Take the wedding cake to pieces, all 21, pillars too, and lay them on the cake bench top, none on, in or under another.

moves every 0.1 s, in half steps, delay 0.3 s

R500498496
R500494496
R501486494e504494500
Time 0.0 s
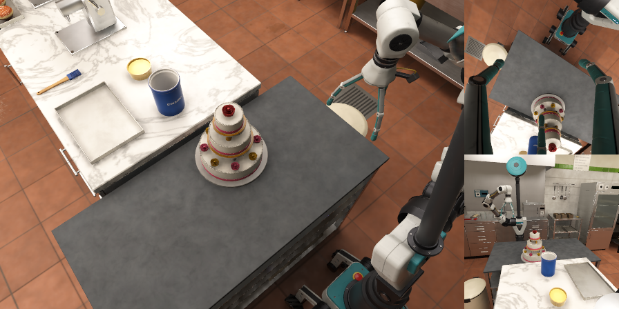C559 R590713416500600500424500435175t500404700i583548700m417548700e668682426

R502476492502500501500e504482496
R504464491e508470493
R504454491e507460490
R503444495e504452488
R500436496e500448487
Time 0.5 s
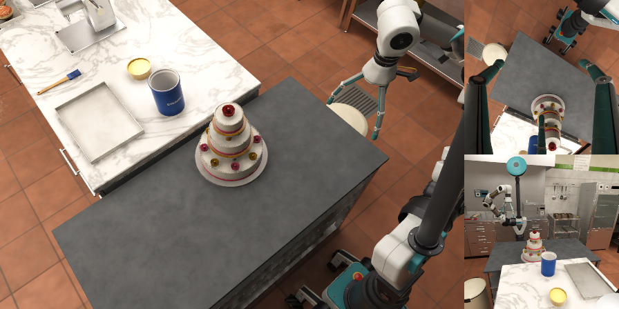C559 R590712416500600499424499435175t500404700i583548700m417548700e668681425

R500434496e500446487
R500436496e502446487
R499438497e502446487
R499442497e503448490
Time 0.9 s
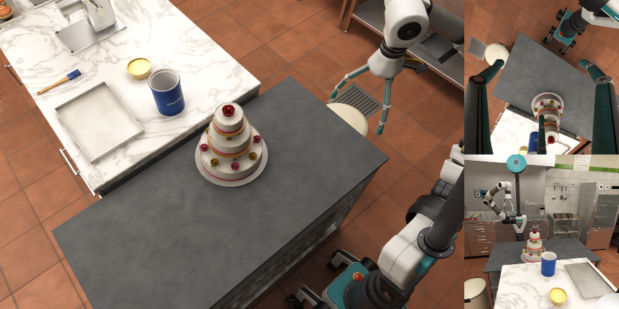C559 R591703415499600500424499435175t500404700i583548700m417548700e669672422

R497444496e503448490
R499444497e503448490
R499446497e504450493
R499444497e504450493
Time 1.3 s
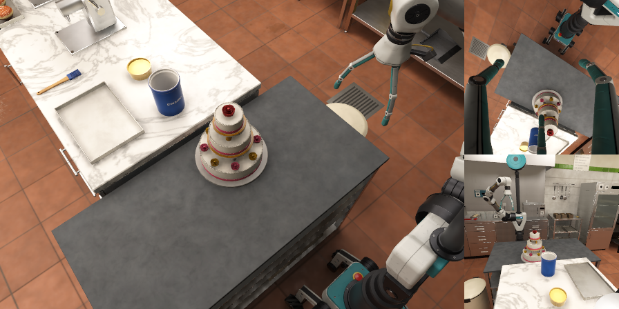C559 R591692415499600500424499435175t500404700i583548700m417548700e669663419

R499446497e503450495
R496444498e501448494
R496444498e501448494
R496446498e503448495
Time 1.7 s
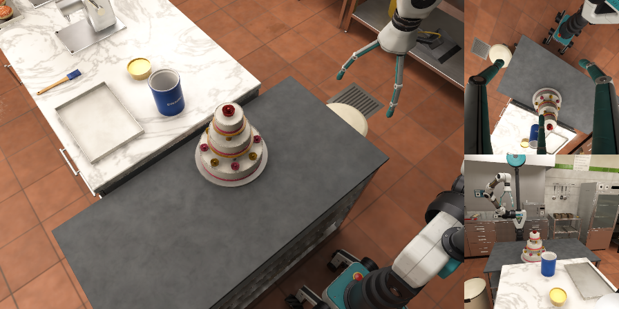C559 R591683415499600500424499435175t500404700i583548700m417548700e669653417

R499446497e503448495
R499446497e502450496
R499448497e501452498
R499448497e501452498
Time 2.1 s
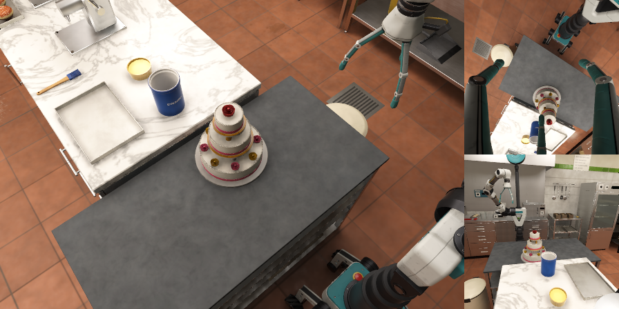C559 R591674415499600500424500435175t500404700i583548700m417548700e669644415

R499448497e501452498
R499448497e501452498
R497450496500500500500e502454501
R497450496e502452501
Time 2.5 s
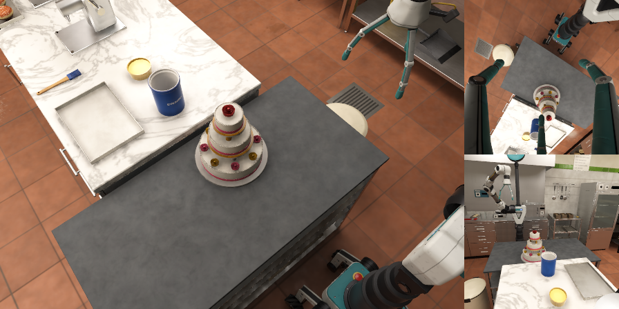C559 R591665415499600500424500435175t500404700i583548700m417548700e668635414

R496450498e502452501
R498448499e502452501
R499448497e502452501
R499452497e503454504
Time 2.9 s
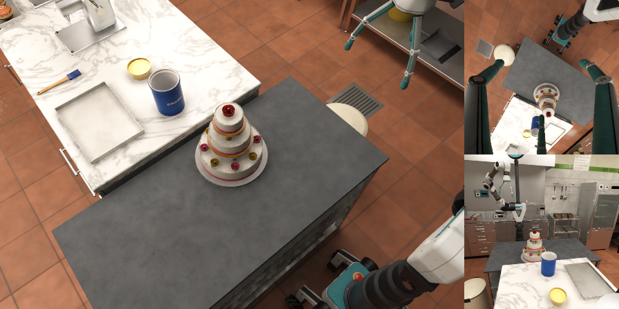C559 R591657415499600500424499435175t500404700i583548700m417548700e668627414

R500462496e508456506
R500472496e508468506
R499484497e506482505
hold
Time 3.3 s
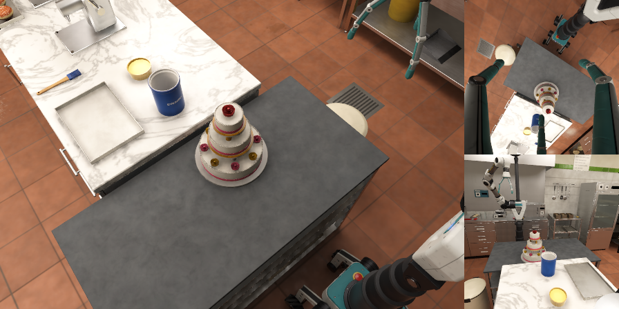C559 R590649416500600500424499435175t500404700i583548700m417548700e668618413

hold
hold
hold
hold
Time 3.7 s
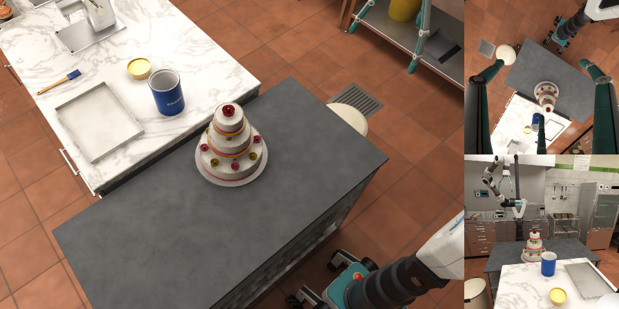C559 R590646416499600500424499435175t500404700i583548700m417548700e669614414

B500501504
B500504514
B500508526
B500512538
B500515548
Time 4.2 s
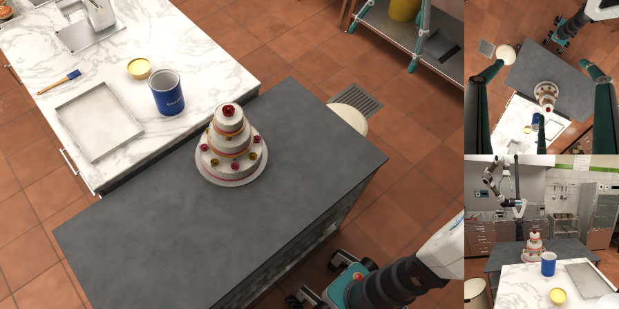C559 R590645416499600500425499434175t500404700i583548700m417548700e668614414

B499518557
B499520565
B499522571
B499523575
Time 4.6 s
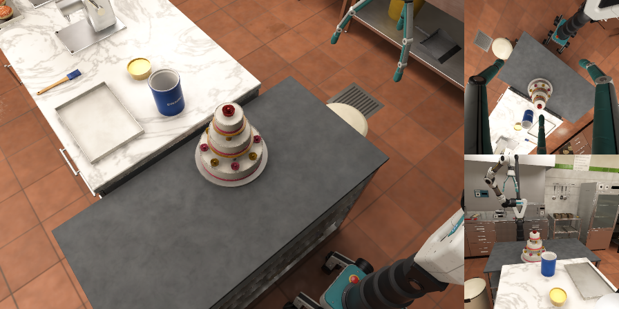C559 R576646408499600500432499427175t500404700i583548700m417548700e653614413

B499523578
B499523579
R503498497500500500500 B499523578
B499523575
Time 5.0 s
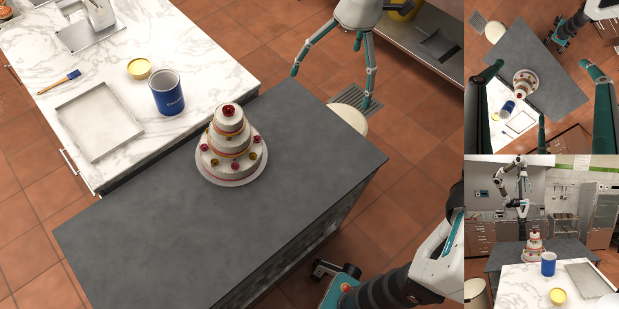C559 R552645386500600500449500414175t500404700i583548700m417548700e627614408

B499522570
B499520563
R505496497 B499517555
B500513546
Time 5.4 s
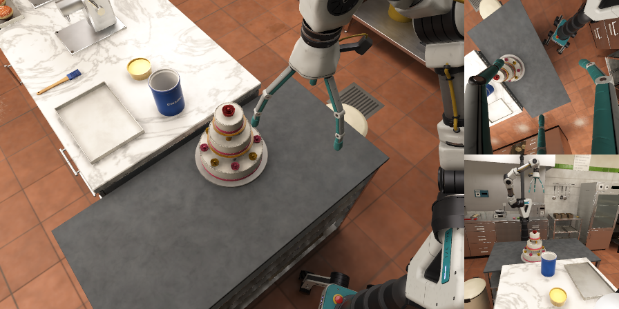C559 R531646358500600500470500405175t500404700i583548700m417548700e599614397

B500510535
B500507523
B500503511
B502500509
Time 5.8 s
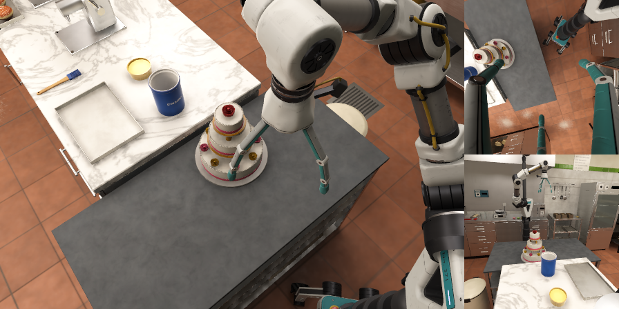C559 R520645334500600500486500401175t500404700i583548700m417548700e580614385

B507500518
B514500534
B521500549
B525500560
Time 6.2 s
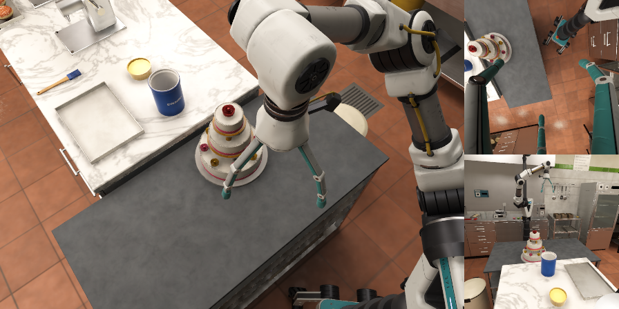C559 R518645328500600500491500400175t500404700i583548700m417548700e575614382

B528501566
B529500569
B528500567
B525500559
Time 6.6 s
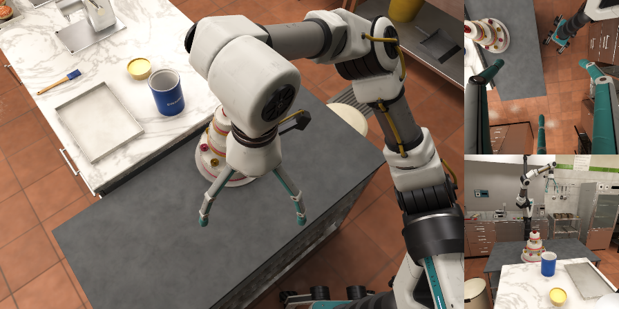C559 R505645315500600499505499400175t500404700i583548700m417548700e555614375

B520500548
B514499534
B507499517
hold
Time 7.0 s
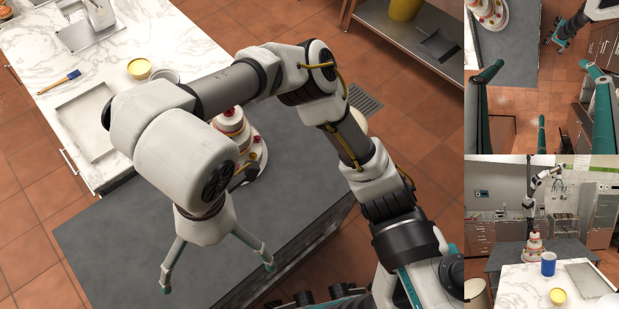C559 R490646292500600500524500403175t500404700i583548700m417548700e527614361

hold
hold
R500500496
hold
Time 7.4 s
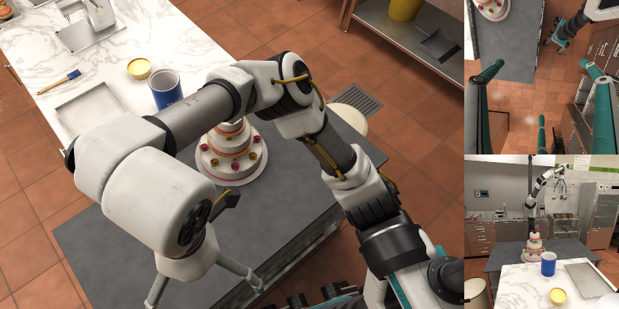C559 R486645285500600500530500405175t500404700i583548700m417548700e519614356

hold
hold
E496500
E478500
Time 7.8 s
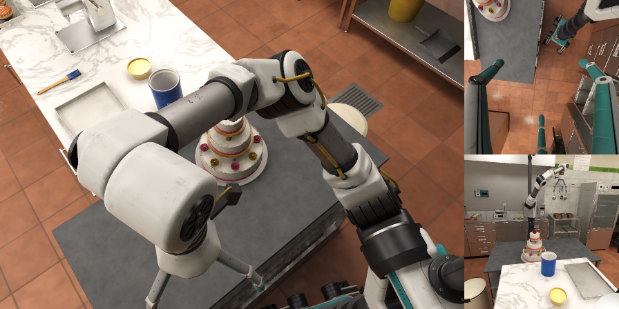C559 R486645285500600500530499405175t500404700i583548700m417548700e519614356

E447500
E413500
E385500
E370500
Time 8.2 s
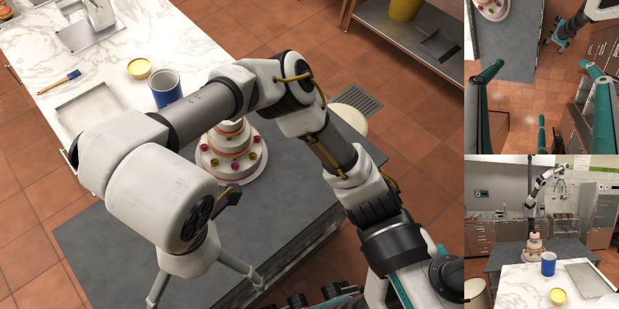C559 R486645285500600500530499405175t500404700i583548700m417548700e519614356

E372500
E389500
E421500
hold
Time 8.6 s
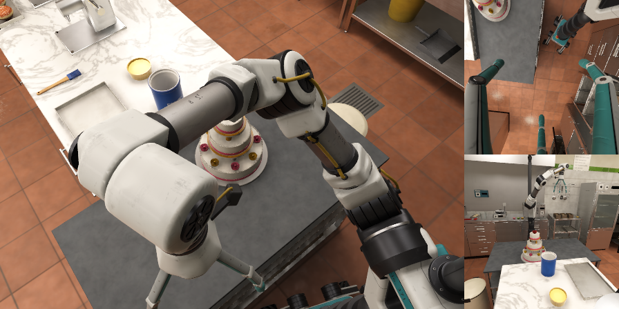C559 R486645285500600500530500405175t500404700i583548700m417548700e519614356

hold
hold
hold
hold
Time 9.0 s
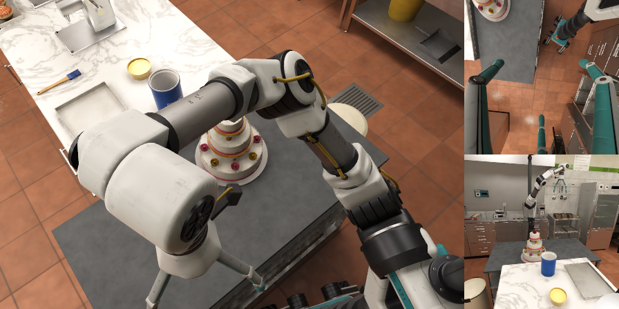C559 R486645285500600500530500405175t500404700i583548700m417548700e519614356

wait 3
R500502500499498499500
R495506506497496497500
R486514512496492496500
R477524519491490495500e470536532
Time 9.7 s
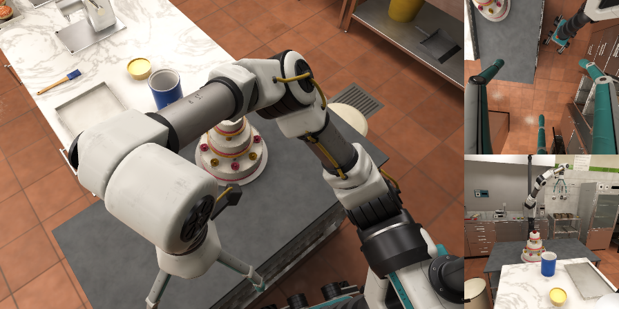C559 R486645285500600500530499405175t500404700i583548700m417548700e519614356

R468532528488486492500e460550542
R461542535486482489500e453564552
R455552545483480489500e452574559
R449562554480480489500e452586568
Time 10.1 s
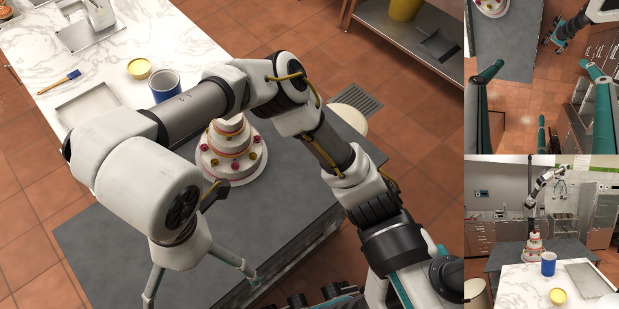C559 R484648287503600496535495406175t500404700i583548700m417548700e517616359

R445570564477480489500e456598576
R441580577476480491500e461610582
R440592587474480492500e472620589
R442602599473482494500e484628595
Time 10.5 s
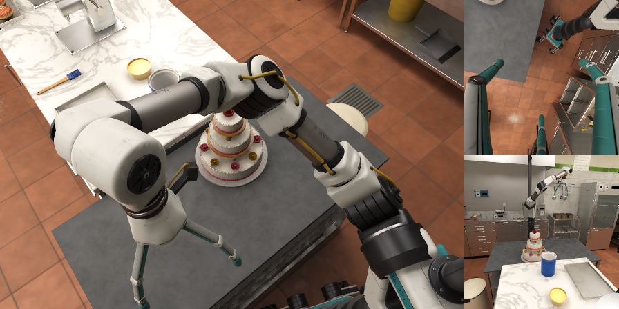C559 R476657295510599487544483412175t500404700i583548700m417548700e509628368

R447608612473486497500e500630599
R454614624473490499500e520630604
R464620637476492502500e537628604
R475622649480496506500e553624602
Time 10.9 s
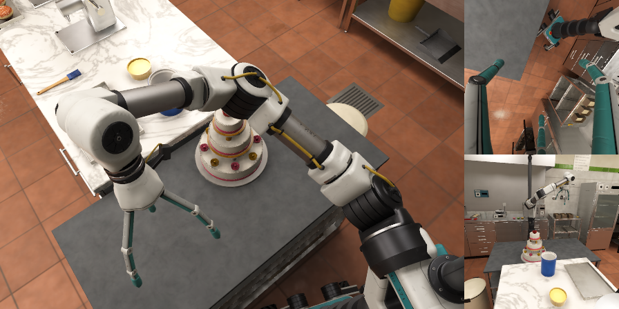C559 R466673309518595473553468421175t500404700i583548700m417548700e504647382

R488622659486498509500e575610601
R501618668490502510500e591596596
R517612675496502513500e606578592
R531602680503504514500e614560583
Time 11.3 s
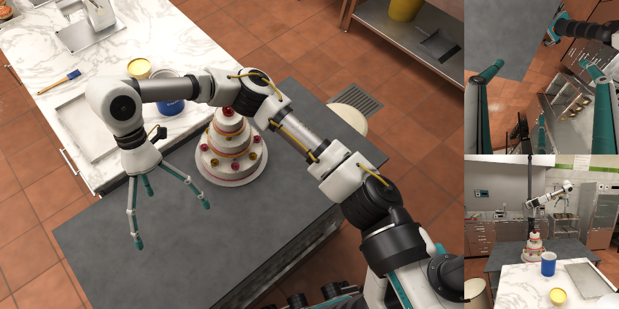C559 R459693332518590460557458429175t500404700i583548700m417548700e508669400

R546588681509504514500e625540574
R559572679515504514500e626522564
R569554675520504514500
R576538668526502511500
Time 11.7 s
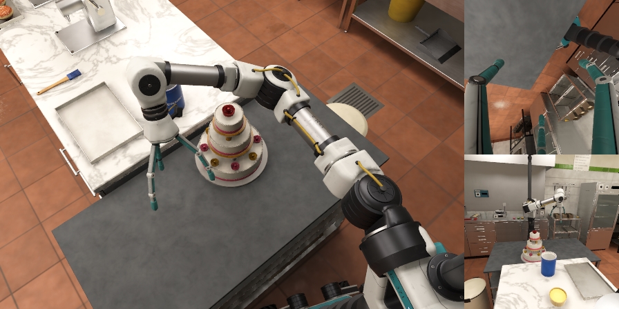C559 R460713362511590458558460429175t500404700i583548700m417548700e525683416

R578522656529500508500
R579506643530500506500
R576492629530498506500
R573480615530496503500e599416508
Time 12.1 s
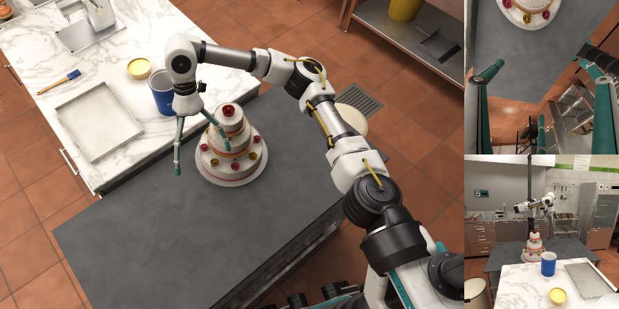C559 R471723393503595468560472425175t500404700i583548700m417548700e547686426

R567474598528496502500e591402503
R559468586530496501500e583388496
R558458579530494501500e569404494
R547458561525494499500e549428491
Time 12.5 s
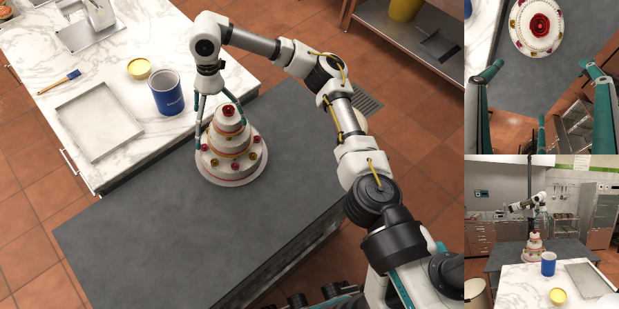C559 R482724415500598482561486422175t500404700i583548700m417548700e561686429

R531472537517496499500
R516486521
R509492511
hold
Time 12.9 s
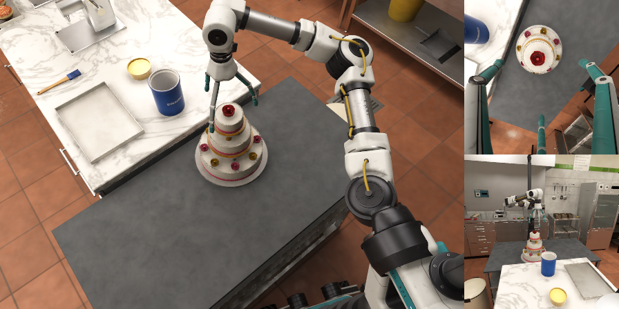C559 R491718429500600497563497422175t500404700i583548700m417548700e574671429

hold
hold
hold
hold
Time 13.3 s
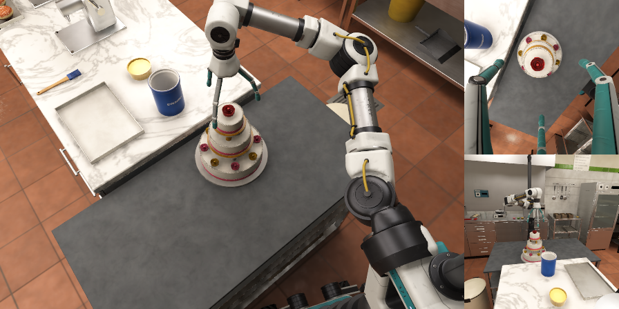C559 R492717431500600499563499423175t500404700i583548700m417548700e576669428

R501496496
R503496494
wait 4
R500508508t500505500i495497500m505497500e503488497
R501520520503498500500t500511500i491495500m510495500e507482496
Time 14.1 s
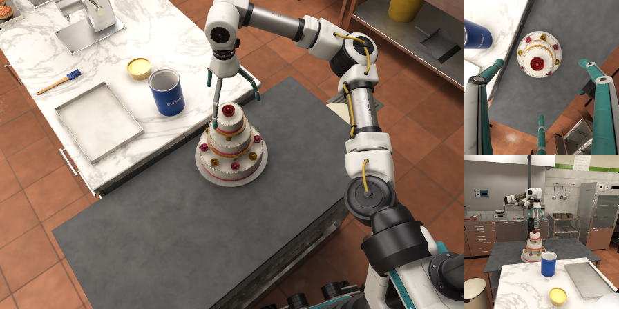C559 R492717431500600499563499423175t500404700i583548700m417548700e576669428

R504528531t500512500i490494500m510494500e507482496
R504532534t500511500i491495500m509495500
R504534534t500511500i490495500m509494500
R504536534t500511500i491495500m509495500
R504534525t500511500i491494500m509495500
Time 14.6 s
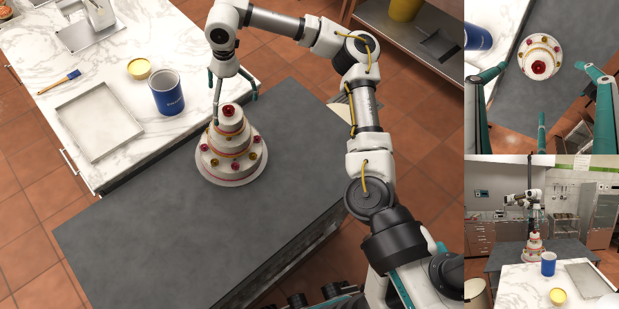C559 R492720434501600500564500423157t500415700i574542700m427542700e577666428

R503530517t500511500i491494500m510495500
R502520507t500511500i490494500m510494500
Rt500511500i490495500m510494500
Rt500501500i499500500m501499500
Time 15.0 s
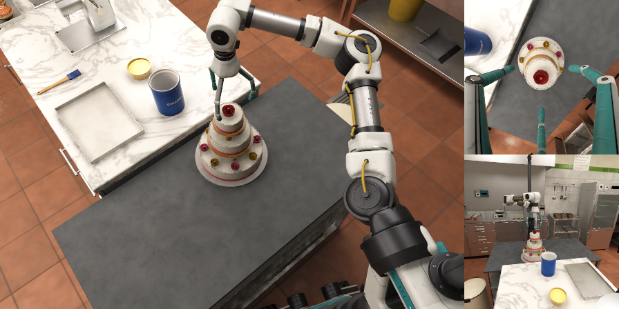C559 R492726440501600500564500423128t500430700i562536700m438536700e578666428

Rt500512499i485491499m515491499
Rt500502500i498499500m502499500
Rt500503500i496498500m504498500
R501502496t500502500i499500500m501500500
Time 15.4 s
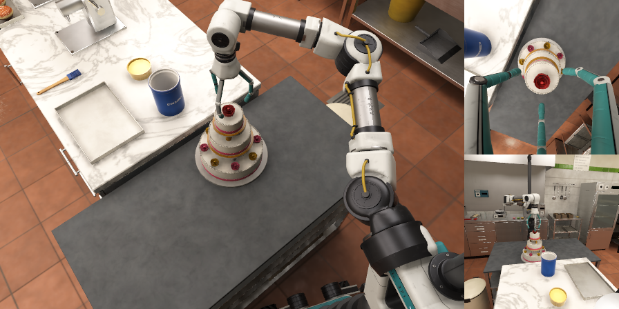C559 R492729441501600500564500423104t500442700i551529700m449529700e579667428

R500512489t500510500i492495500m508495500
R498522487t500512500i490494500m510494500
R498530487t500512500i490494500m510494500
R497532492t500512500i489494500m511494500
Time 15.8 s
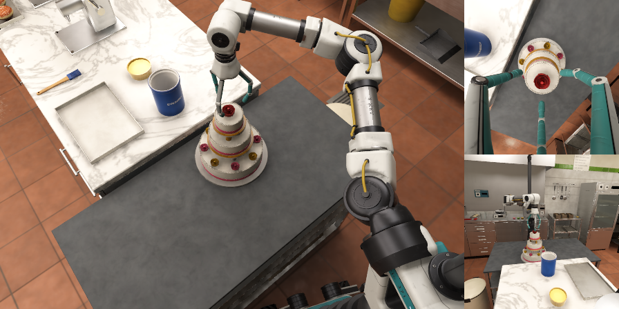C559 R492729441500600500564500423090t500448700i544526700m456526700e579667428

R500530494t500512500i489494500m511494500
R500524497t500512500i489494500m511494500
R501516499t500507500i494497500m505497500
R501508499t500505499i494496498m506496498
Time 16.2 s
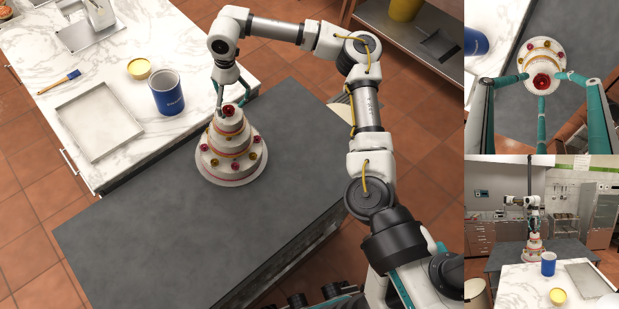C559 R492734440501600500564500423059t500464700i532518700m469518700e579667428

Rt500508497i489493496m511493496
R501494496t500509497i487492496m513493496
R500482497
R500464497t500509498
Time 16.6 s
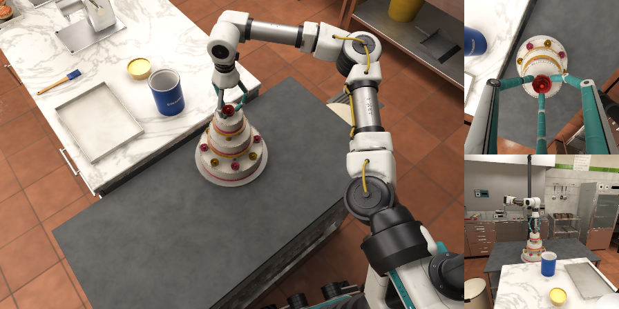C559 R492738440501600500564500423039t500475700i523514700m478513700e579668428

R501446496i487493496m513493496e489500500
R501448496m513492496e492502500
R501464496t500510498i486492496
hold
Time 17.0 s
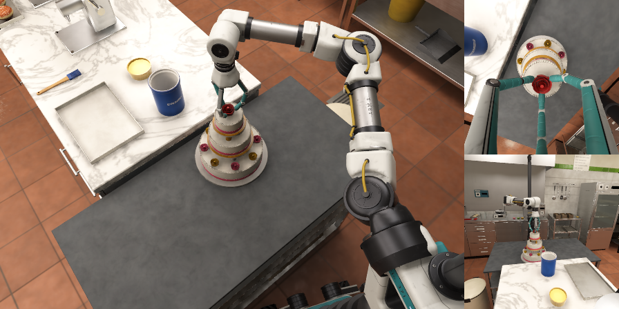C559 R492736440501600500564500423037t500476699i522513699m478513699e579667428

hold
hold
hold
R519494474500500494500t500507498i489494497m511494497
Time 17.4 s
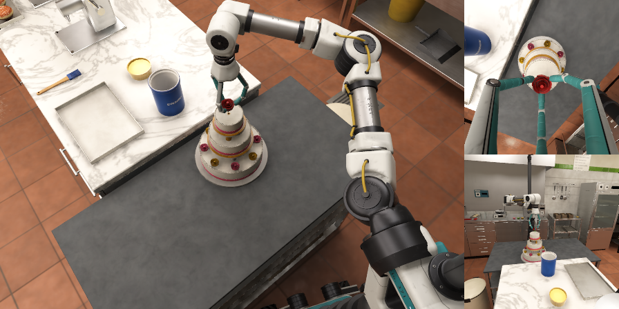C559 R492729439500600500564500423037t500476699i522513699m478513699e578667428

R538490448501500487500t500506499i491495498m509495498
R558490420504500479500t500505499i492495498m508496498e510472493
R569498403503500473500t500504499i493496498m507496498e507454487
R573522399505500469500i494496499m506497499e498440482
R572548403505500466500t500504499i494497499e484452485
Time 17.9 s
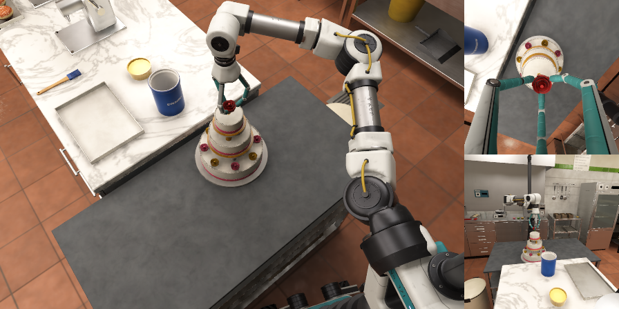C559 R494729436503600500564498423037t500476699i522513699m478513699e579666427

R561578415505500466500
R550602426503500467500t500503499i494497498m505497498
R542618438503502467500
R539624446502502469500i495497498
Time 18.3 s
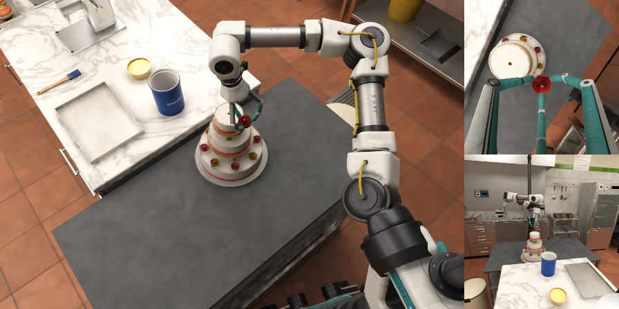C559 R507731421520598504563490423038t500475699i523513700m478513699e580657425

R535626451503500470500i496497499
R534626452505500472500
R533626454505500472500m505498499
R533626454503500473500i495498499
